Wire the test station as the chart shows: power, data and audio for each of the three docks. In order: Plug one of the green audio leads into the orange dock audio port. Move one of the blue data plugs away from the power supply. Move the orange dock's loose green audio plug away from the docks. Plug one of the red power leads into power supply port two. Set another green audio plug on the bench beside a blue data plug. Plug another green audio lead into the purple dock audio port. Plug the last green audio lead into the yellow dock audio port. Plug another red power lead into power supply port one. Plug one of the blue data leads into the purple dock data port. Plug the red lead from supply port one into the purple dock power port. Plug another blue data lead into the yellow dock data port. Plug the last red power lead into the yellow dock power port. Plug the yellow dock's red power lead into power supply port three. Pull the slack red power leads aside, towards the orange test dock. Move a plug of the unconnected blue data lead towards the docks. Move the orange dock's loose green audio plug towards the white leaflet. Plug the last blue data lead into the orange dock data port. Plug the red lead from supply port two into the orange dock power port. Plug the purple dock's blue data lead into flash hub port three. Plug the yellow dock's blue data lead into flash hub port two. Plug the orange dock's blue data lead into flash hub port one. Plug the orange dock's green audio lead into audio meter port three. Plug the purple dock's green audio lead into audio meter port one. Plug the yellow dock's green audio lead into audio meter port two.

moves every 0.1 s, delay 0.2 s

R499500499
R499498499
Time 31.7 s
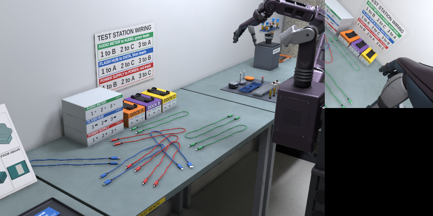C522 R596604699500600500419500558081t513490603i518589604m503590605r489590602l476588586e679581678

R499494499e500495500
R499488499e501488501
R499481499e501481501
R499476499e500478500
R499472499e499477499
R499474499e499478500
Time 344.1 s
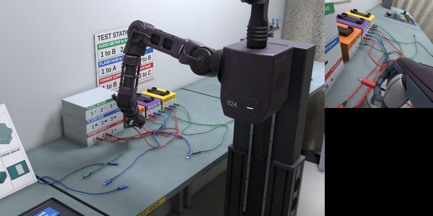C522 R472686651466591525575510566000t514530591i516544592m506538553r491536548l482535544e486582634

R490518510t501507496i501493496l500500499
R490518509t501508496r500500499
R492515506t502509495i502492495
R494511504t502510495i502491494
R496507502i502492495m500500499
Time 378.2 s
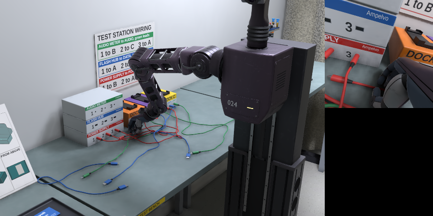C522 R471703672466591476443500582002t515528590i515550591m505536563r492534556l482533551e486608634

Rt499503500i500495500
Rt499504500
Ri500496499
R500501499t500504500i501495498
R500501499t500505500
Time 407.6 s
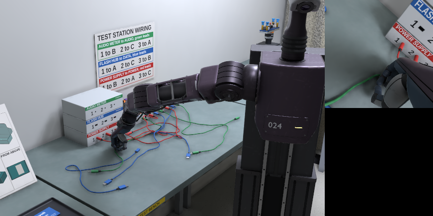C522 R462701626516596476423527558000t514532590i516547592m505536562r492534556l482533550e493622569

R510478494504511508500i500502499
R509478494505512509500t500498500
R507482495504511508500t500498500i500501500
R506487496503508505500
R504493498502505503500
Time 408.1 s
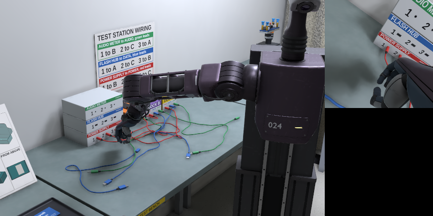C522 R466691624501598481431514571002t514529590i515550591m505536562r492534556l482533550e485611562

hold
R501499499500500500500
hold
hold
B502499496
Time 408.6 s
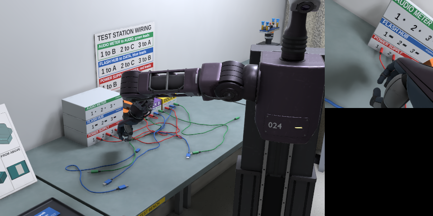C522 R467689624496598483435510575003t514528590i515551591m505536562r492534556l482533550e483608559

B507495485
R500499498 B514489470
B520483456
B525478444
B529475435
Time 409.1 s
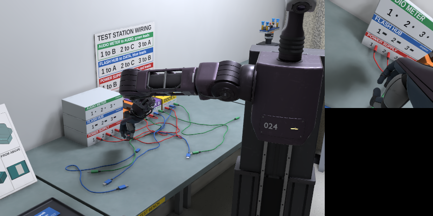C522 R469689629495598483440510579003t514528590i515551591m505536562r492534556l482533550e481608562

B531474431
B531473430
B529475435
B526478442
B521483454
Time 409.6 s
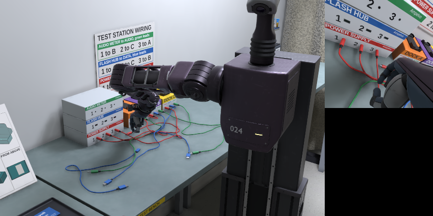C522 R477689646491598485461510592003t514528590i515551591m505536562r492534556l482533550e473608578

B515488467
B508494483
hold
hold
hold
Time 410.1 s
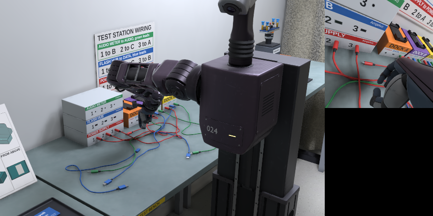C522 R483689655489598486473510596003t514528590i515551591m505536562r492534556l482533550e470608589

hold
hold
hold
hold
R500499498t500499500i499501500
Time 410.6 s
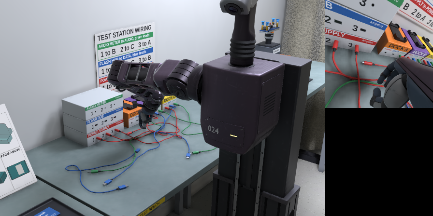C522 R483689655489598486473510596003t514528590i515551591m505536562r492534556l482533550e470608589

R498499493500500501500
R495499487500501502500t500498500i499502500
R490498478500502503500i500502500
R486498469500502504500t500498500i500502500
R482497459501502505500t500498500
R479497451501503506500
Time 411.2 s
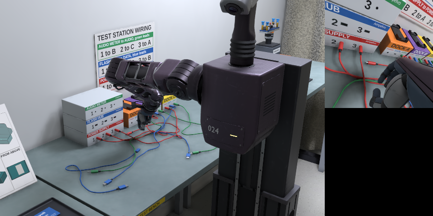C522 R481689650487598486474510596006t514526590i515553592m505536562r492534556l482533550e468605588

R477497448500503507500
R476497446500503508500
R476497446500503508500
R476497447500503508500
R475497447500503508500
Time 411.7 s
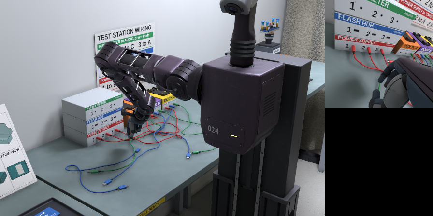C522 R470687627475596489479505598008t514525590i515554592m505536562r492534556l482533550e462591582

R476498447500503507500
R477499448500502507500
R478501452501502507500
R481506460501502506500
R486512468500502505500
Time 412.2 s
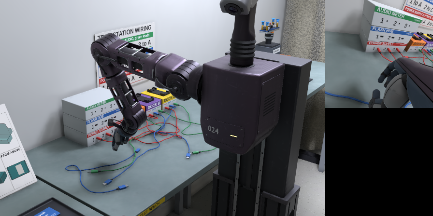C522 R457686600462592492483502599008t514525590i515554592m505536562r492534556l482533550e460584578

R491516479
R495517488500500502500
R498515494
R500511497500500501500
R501505499
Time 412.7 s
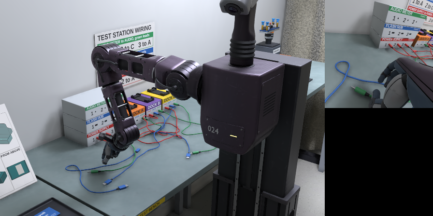C522 R450692586456589494486500599008t514525590i515554592m505536562r492534556l482533550e460592580

hold
hold
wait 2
R498503500
R495506500
R493511501
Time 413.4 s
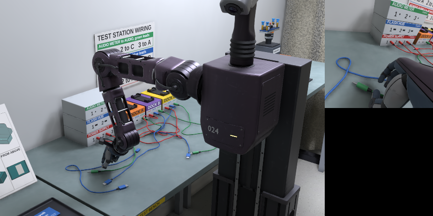C522 R450695586455589494486500599008t514525590i515554592m505536562r492534556l482533550e460595580

R492514501
R494515501
R497512500
R499509499
R500505499
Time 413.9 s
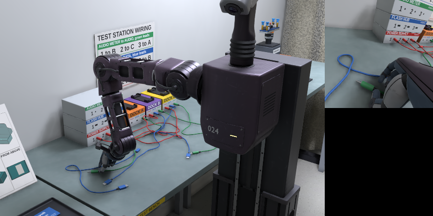C522 R446701586455589494486500599008t514525590i515554592m505536562r492534556l482533550e461600581

hold
R501501499
hold
Rt500500501i499501500
hold
Rt500504501i500496501
hold
R500500499t500504500i501495500
Ri501495500
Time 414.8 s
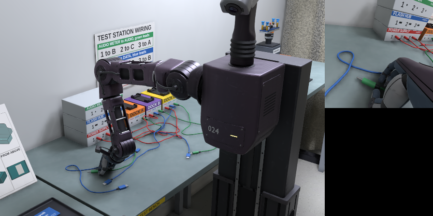C522 R446703586455589494486500599007t515525590i515554591m505536562r492534556l482533550e461603581

Ri501495500
Rt499497500i500495500
Ri500495500
Rt500499500i500499499
R501500499t500504499i500497498m500500499r500500499l500500499
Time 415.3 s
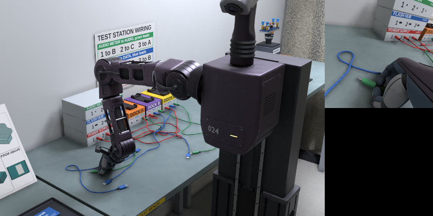C522 R446703586455589494486500599001t515528590i516547592m505536562r492534556l482533550e461603581

Rt501507498i501496497m500500497r500500497l500500498
hold
Rt500504499i500498499m500500497l500500498
Rt500502500i500499500m500500497r500500498l500500498
Rr500500498
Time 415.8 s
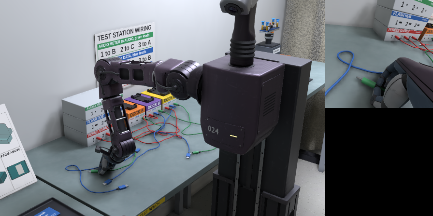C522 R446703586455589494486500599000t515529590i516544591m505536560r492534553l482533548e461603581

Ri500498499m500501499r500501498l500501499
Rt500504499i500497499
R500498499t500505498i501496498m500501499r500501499l500501499
R500495499m500500498r500501498l500501498
R500488499i501495498
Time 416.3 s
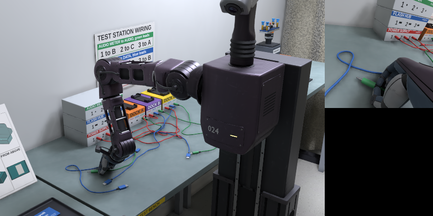C522 R446703586455589494486500599000t515529590i516544591m505537557r492534551l482534546e461603581

R501481499m500500498r500501498
R501474499t501505498
R501471499
R500475499
R500482499
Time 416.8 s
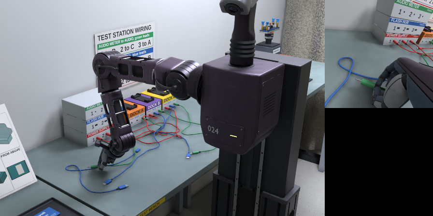C522 R446696586455589494486500599000t514530590i516544592m505537554r492536548l482535544e460595580

R500491499
hold
hold
hold
hold
R501499499
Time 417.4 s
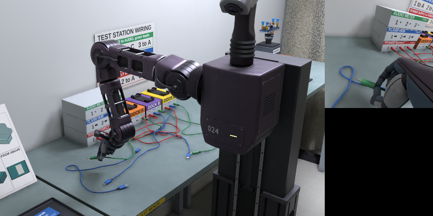C522 R446688586455589494486500599000t514530591i516544592m505537554r492536548l482535544e460588579

B501499500
B502499500
hold
hold
hold
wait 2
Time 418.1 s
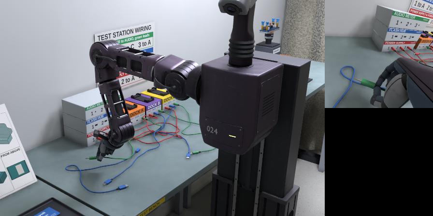C522 R445688586455589494486500599000t514530591i516544592m505537554r492536548l482535544e459587579

hold
R495499501500498500500
R489499504500496500500
R481499508500494500500
R471499511500491500500
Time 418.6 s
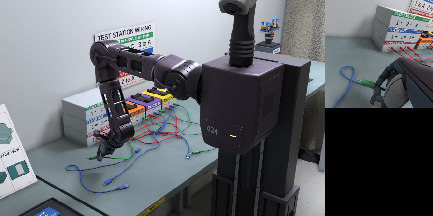C522 R445688586455589493485500599000t514530591i516544592m505537554r492536548l482535544e459587579

R461499515500488500500t501506497i501495497m500500499r500500499l500500499
R454498518500486500500t501507497i501494497
R451498520501485500500t501508496i501493496
R451499520501484500500t501509496i501492495
R458503518500486500500t501510495i501491494
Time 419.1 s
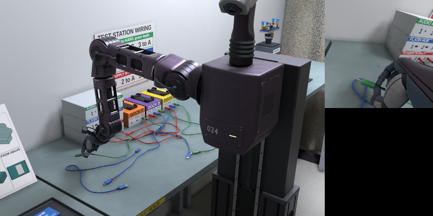C522 R428688593457589485468501595000t514530591i516544592m505537553r492536548l482535543e459585578

R466508514500489500500t502511494i502490493
R475514510500492501500
R484519505500495501500t502511494i501490494
R493522502
R498522499
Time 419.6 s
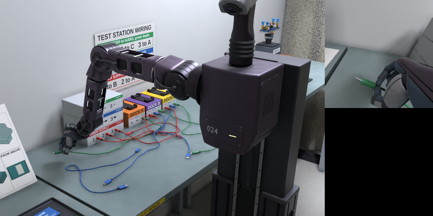C522 R408691601462589476448500585000t514530590i516543591m506537553r492536547l481535543e459592580

R500518499t502510495i502492495m500501499r500501499
R501513499t501507497i501495497
R501508499t501506498
R501504499m500500501
Ri501495497
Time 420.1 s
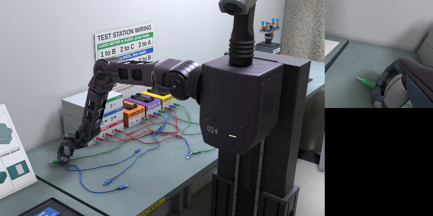C522 R406702602462589475446500584000t514530591i516543591m506538552r492536547l481535543e461603581

Rr500500501
hold
hold
Rt502505497i501496497m500499501r500499501l500500501
Rt501500498i500503499m500499504r500498502l500500502
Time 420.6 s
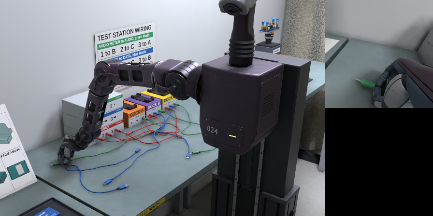C522 R406703602462589475446500584000t514530591i516543592m506538553r492536548l481535543e461604581

Rt501495499i499509500m500498505r500497504l501498506
Rt500493500i498511500m500500507r500499504l501499504
Ri499509501
Rm500500504r500500502l500500501
Rt500499500i500501500l500500501
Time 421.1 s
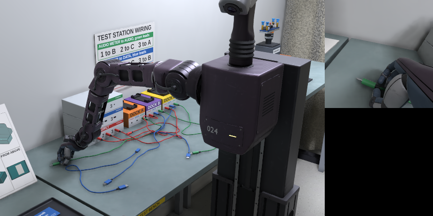C522 R406703602462589475446500584007t514525590i515553591m506536560r492534552l482533548e461604581

Rr500500502l500500501
Rl500500501
Rr500500502
hold
Rl500499501
